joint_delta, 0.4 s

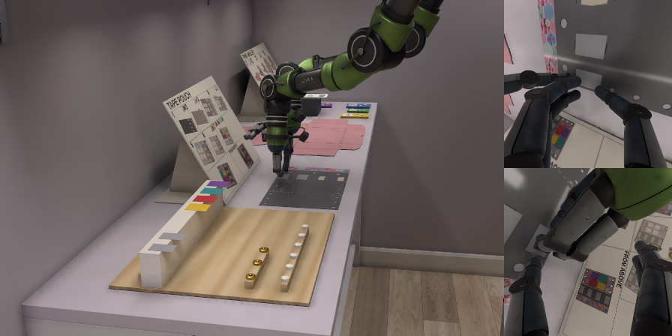R joints -8 21 57 13 -83 -50, 602 -29 74, 27 69 -67, 50 49 71, 126, tips 0 -79 144, 12 74 147, -12 74 147. L joints -23 24 51 -12 -83 -53, 556 -13 32, 8 -43 -90, -17 88 -43, 19, tips 0 19 145, 12 -18 146, -12 -18 147. Torso joints 776. Base. Camera -80 1583 562, 40 -87 -29, -91 -41 -3

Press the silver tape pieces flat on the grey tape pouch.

R551500463593524529500t500504501i500499500m500500500 L504500490499512497500t500500500i500500501m500500500
